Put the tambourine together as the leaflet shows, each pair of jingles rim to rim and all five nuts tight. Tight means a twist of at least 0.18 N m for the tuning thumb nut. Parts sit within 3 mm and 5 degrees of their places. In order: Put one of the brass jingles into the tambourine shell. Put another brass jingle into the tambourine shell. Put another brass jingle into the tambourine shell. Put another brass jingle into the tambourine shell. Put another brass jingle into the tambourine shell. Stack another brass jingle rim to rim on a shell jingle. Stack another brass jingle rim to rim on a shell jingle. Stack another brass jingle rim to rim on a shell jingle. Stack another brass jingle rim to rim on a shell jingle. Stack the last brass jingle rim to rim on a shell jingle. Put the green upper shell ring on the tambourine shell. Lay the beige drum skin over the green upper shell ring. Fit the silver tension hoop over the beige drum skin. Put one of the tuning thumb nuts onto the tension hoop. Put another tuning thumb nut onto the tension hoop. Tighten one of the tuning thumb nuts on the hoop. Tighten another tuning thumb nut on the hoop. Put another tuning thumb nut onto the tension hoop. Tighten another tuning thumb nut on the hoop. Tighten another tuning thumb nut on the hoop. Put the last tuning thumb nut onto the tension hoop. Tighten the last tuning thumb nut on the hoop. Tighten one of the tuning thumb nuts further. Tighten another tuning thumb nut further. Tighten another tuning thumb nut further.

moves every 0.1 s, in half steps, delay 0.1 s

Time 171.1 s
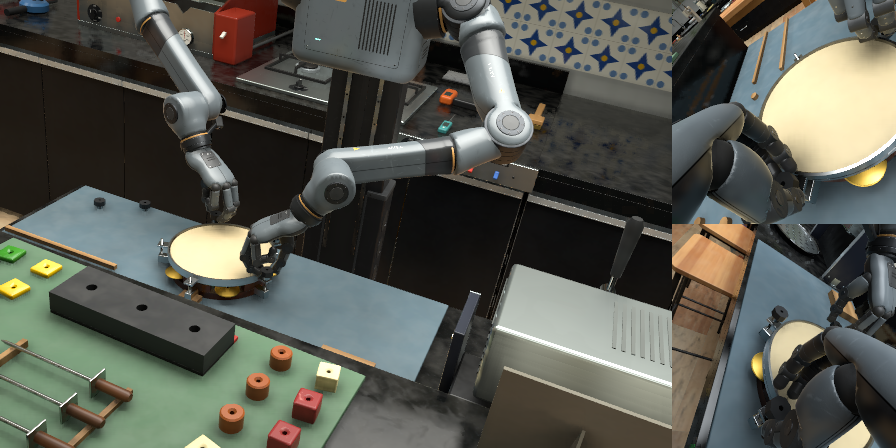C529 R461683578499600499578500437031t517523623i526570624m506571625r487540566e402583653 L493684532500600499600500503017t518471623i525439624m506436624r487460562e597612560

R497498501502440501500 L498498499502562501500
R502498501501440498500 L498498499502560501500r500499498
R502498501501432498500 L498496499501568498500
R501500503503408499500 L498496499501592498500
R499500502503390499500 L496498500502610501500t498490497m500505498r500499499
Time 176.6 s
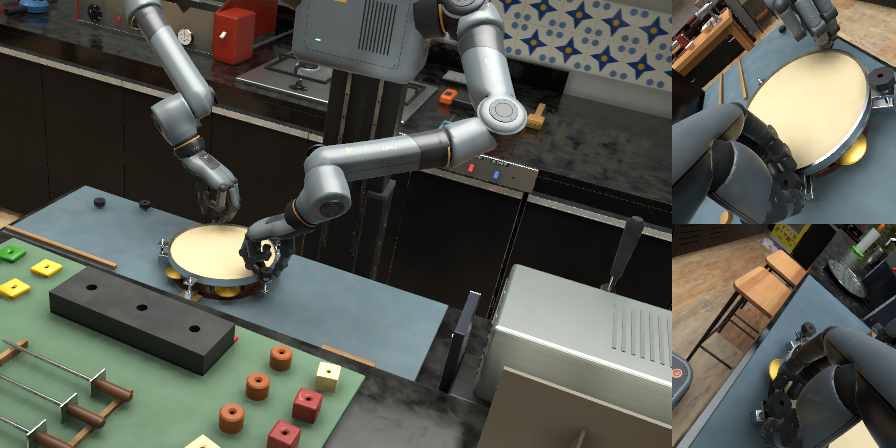C529 R461683578499600499596501472031t516523624i526570624m506570625r487540566e401580643 L493684531500600499593500463018t517472623i525438624m506436624r487458557e590606555

R500498500501396498500 L500500504503604499500
R499498497501384498500e527530416 L499500502503616499500
R499498497503382499500 L499500502501620498500
R501498498502382501500 L499498502501620498500
R500498500502382501500t500503500i500499500m500498500e540514421 L501498503502616496500t499492498m500502499r500499500
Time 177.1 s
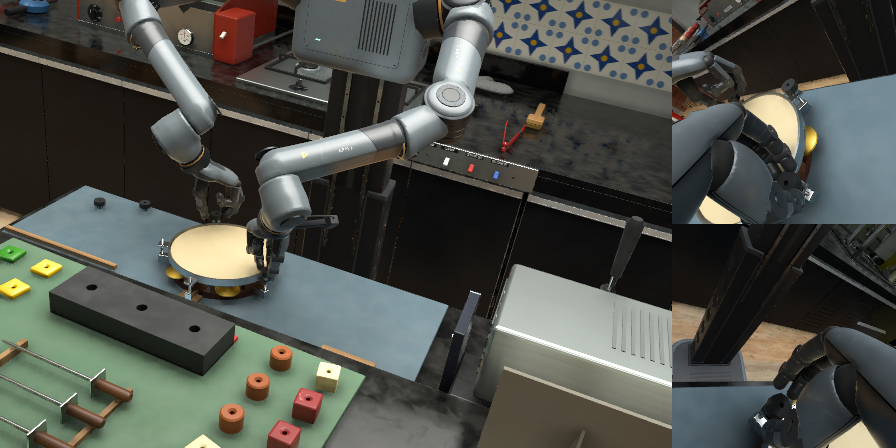C529 R461683578500600499578500562031t516523624i526570624m506570625r487540566e407587624 L493684531499600499523499403018t518472623i525438624m506436624r487458557e562602553

R500498500502402501500t500506500i499494500m500495500 L501498503502598496500t500497499i500501500m500501500
R500498500502430501500i500496500m500495500 L499498502499570497500t500501500i500499500m500499500r500501500
R502500501501478503500t500505500i500496500m500495500 L499498502499522497500t500501500i500499500m500499500r500501500
R504500502499528502500t500505500i500496500m500500499 L500498504498472499500t499501500i500498500m500498500
R502500501500572500500t501500500i500496500 L500500504498430499500t499502500i500497500m500497500e579508452
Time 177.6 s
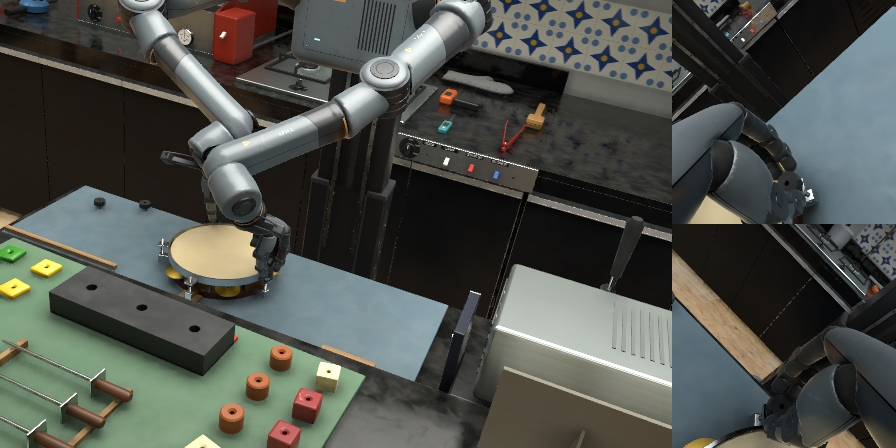C529 R461683578500600500521500598021t516528624i525565625m506566625r487540566e413590613 L493684531500600500457500410021t518474623i525437624m506435624r487458557e540599561

R502500501502600501500t501504499i500500499m500498500e468488558 L501502503500400500500t500503500i500496500m500496500
R502500501500614500500t502508498i500498499m500495500r500500498 L499502502499386502500
R504500502499618502500t502512497i500496499m500494499r500500497 L501500503499382502500t501502500e647524471
R503498503499618502500i500495499e468470582 L500498504499380502500t499500500i500497500r500501504
R503500503498616499500t501511497i500494499m500495498r500500497 L498498504499382502500t499500500m500499500r500501505
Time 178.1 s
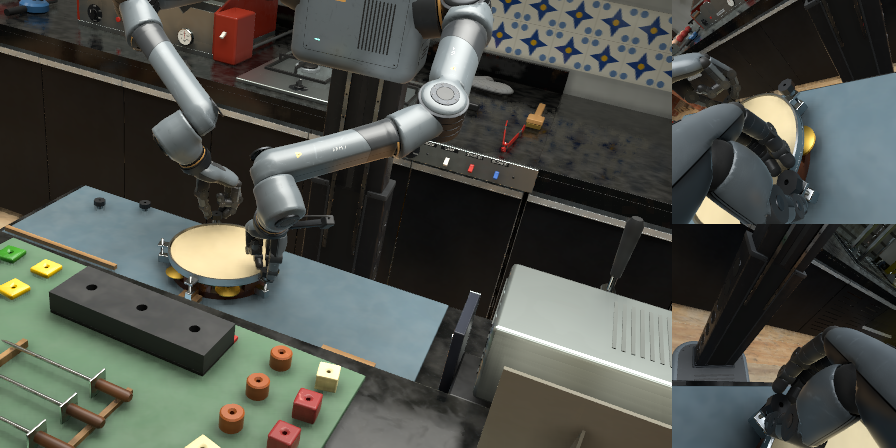C529 R461683578499600500589501546018t517530624i525565624m506564625r487540565e406586628 L493685531501600499541499409029t518477623i525433624m506431624r487458557e567603553

R502500501498600499500r500500497 L497498501500400504500r500501505
R502500501500578500500r500500497 L497500501500422504500i500499500r500500506
R500500500500566500500r500500497 L497502501499434502500i500499500e554518522
R503500499498564499500e499506556 L496502498499436502500r500500503e545530531
R504500500498562499500r500501497e506538575 L496500498499436502500
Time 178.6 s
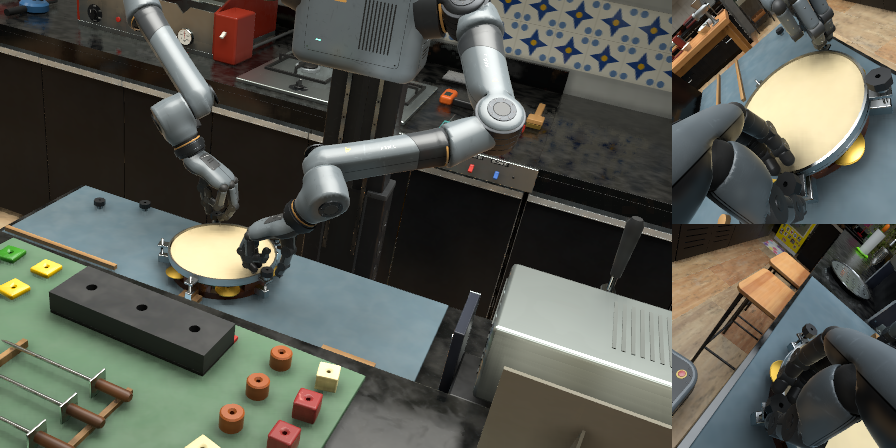C529 R461683578499600501590501456018t517530624i525565625m506564624r487540560e401581648 L493684531501600500598499479031t517477623i526430624m506430624r487459566e594609557

R504500500498560499500 L497498501499438502500r500500501
R504500500498560499500 L498498499497438503500
R507500499497566501500r500501499 L499500497497432501500
R508500497499580502500 L499500497497420501500e492578577
R503500497499592502500e585616599 L499500497497410501500
